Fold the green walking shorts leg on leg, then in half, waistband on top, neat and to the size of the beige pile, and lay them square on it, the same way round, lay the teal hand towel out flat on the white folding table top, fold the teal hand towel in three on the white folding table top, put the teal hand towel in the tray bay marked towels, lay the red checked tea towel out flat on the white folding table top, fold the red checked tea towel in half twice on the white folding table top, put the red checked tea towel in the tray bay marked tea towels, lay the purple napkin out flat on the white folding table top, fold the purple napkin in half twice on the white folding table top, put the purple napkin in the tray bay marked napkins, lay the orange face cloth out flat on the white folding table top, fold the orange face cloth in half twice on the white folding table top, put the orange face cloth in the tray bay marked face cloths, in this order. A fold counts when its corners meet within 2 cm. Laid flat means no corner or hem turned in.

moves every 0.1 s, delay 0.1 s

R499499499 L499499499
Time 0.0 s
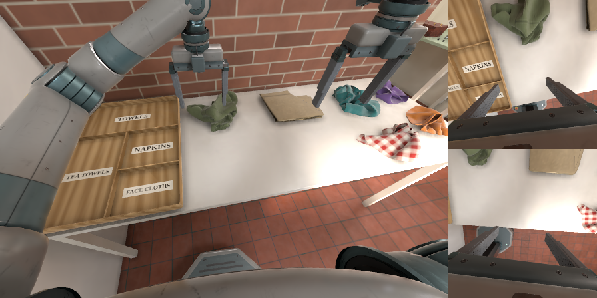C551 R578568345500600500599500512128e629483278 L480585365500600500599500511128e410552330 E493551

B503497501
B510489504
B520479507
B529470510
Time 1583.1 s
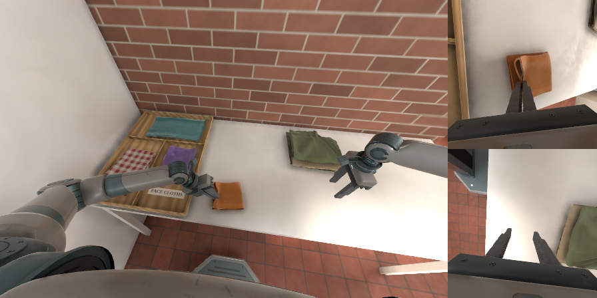C551 R614659325500600500514500599060e659560260 L489689330550587503587450506005e376619298 E508550

L488493499500500506500
L488490499499500512500
L489487498499500518500
L492484498499500522500
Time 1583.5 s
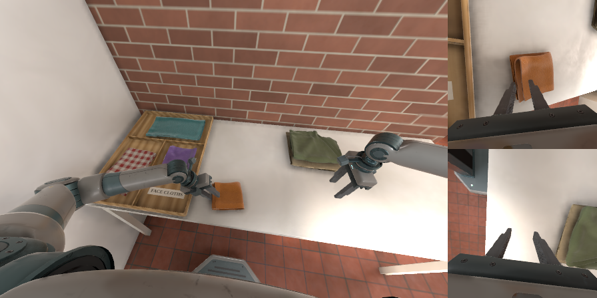C551 R614658325500600500514500599060e659560260 L486687330543590503590457506036e377617301 E508550

L495480500499500524500
L498476501499500525500
L500475501499500522500
L501477501499500518500
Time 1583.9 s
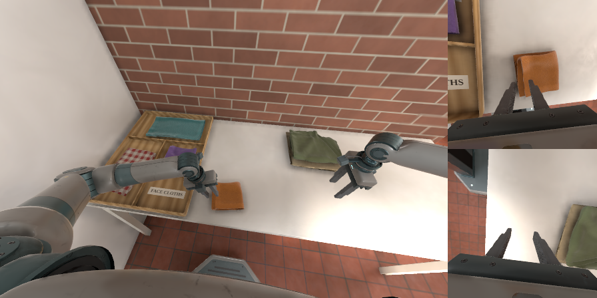C551 R614659325500600500514500599060e659560260 L484682330523597501597477506036e386617310 E508550

L501483499499500512500
hold
hold
hold
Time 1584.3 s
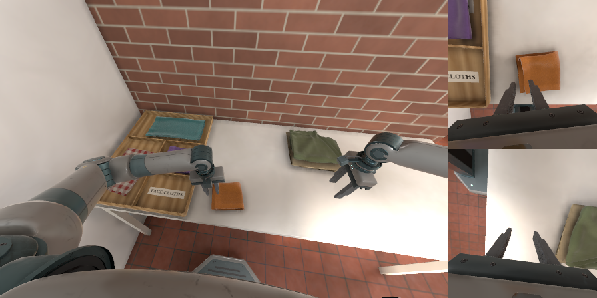C551 R613659325500600500514500599060e658560260 L484677330508600500599492507036e395615317 E508550

hold
hold
L503506498500500499503
L506512497500500498497
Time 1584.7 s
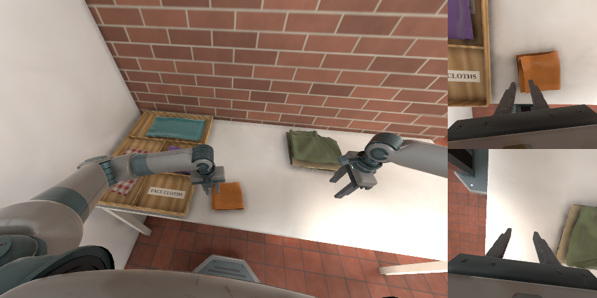C551 R614659325500600500514500599060e658560260 L485677330507600500600493507038e396615318 E508550

L510521494
L512526492501500497497
L511526491e506512493
L509523493
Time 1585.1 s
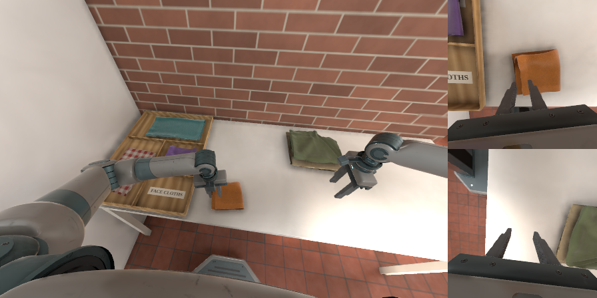C551 R614659325500600500514500599060e658560260 L488684328509600500599491507031e398620315 E508550

L505514496500500498500
hold
hold
hold
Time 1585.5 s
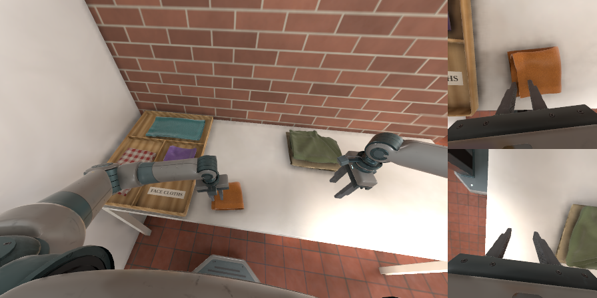C551 R614659325500600500514500599060e658560260 L490687327510599500599490507031e399621315 E508550

hold
L500503500
L500506500500500500505
L501510500
L501512499
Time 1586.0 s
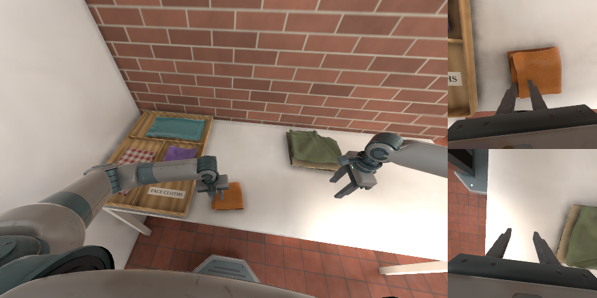C551 R614659325500600500514500599060e658559260 L490688327511599500599489507035e399621314 E508550

L500511499501500500497
L500509499
L499505500501500500497
L499503500
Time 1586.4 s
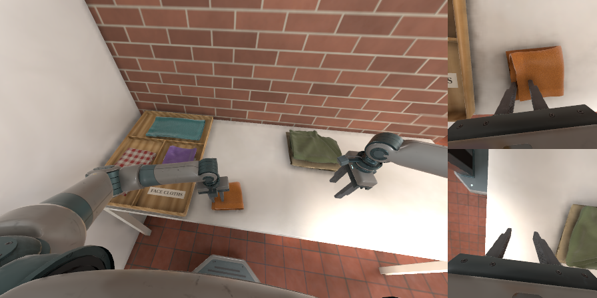C551 R614659325500600500514500599060e658560260 L490692327510599501599489507031e399623313 E508550

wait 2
L499501499
hold
L499501499500500500505
hold
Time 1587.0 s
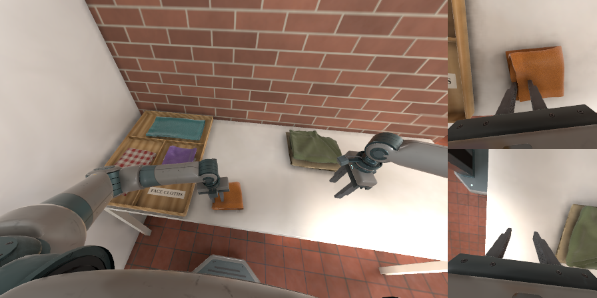C551 R614659326500600500514500599060e658560260 L490692328510599501599489507031e399623313 E508550

L499501499500500500497
hold
hold
hold
L500502500500500500497
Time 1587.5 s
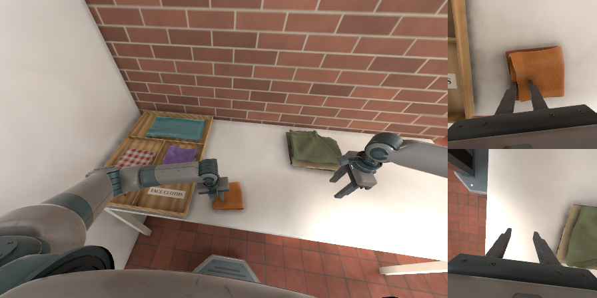C551 R614659325500600500514500599060e658560260 L490693328510599501599489507033e399623313 E508550

L501502500500500499492
L501502500
L502501500500500498497
L502502500500500498500
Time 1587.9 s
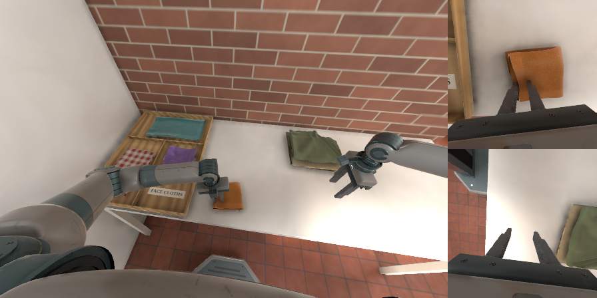C551 R614659326500600500514500599060e659560260 L491693328511599501599489507024e399623313 E508550

L502502499500500498494
L502502499500500497500
L502502499500500497496
L502502499500500497500
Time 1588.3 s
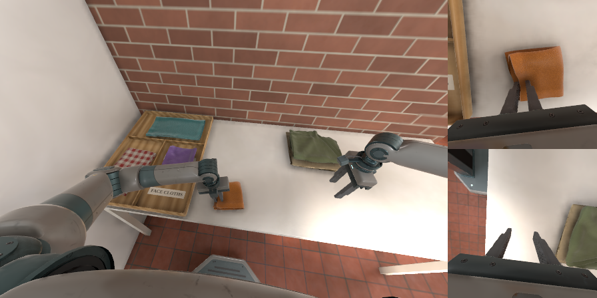C551 R614659326500600500514500599060e659560260 L491693328513599501599487507019e399623313 E508550

hold
L501501499
hold
hold
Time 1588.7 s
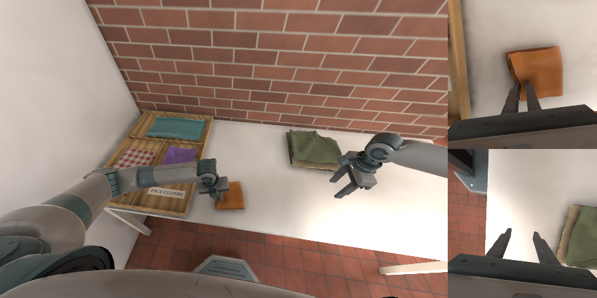C551 R614659326500600500514500599060e659560260 L492693328515599501599485507016e398623312 E508550

L500498499500500502505
L500495499500500504512
L503495499499500507500
L505495499499500509503
L505498499499500508500
